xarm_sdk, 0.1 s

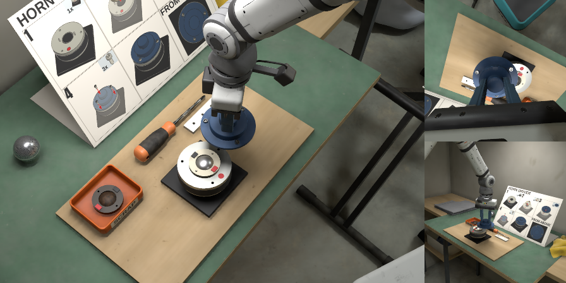R 523 193 149, 0 -1 -100, -81 58 -1, 32. Camera 0 494 1014, 48 -24 -84, -45 -89 1
arm.set_servo_cartesian([522.6, 193.3, 148.8, -179.7, -0.1, -125.7])
arm.set_gripper_position(250)

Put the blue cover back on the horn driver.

arm.set_servo_cartesian([504.6, 235.9, 137.9, -179.9, -0.1, -125.7])
arm.set_gripper_position(2)
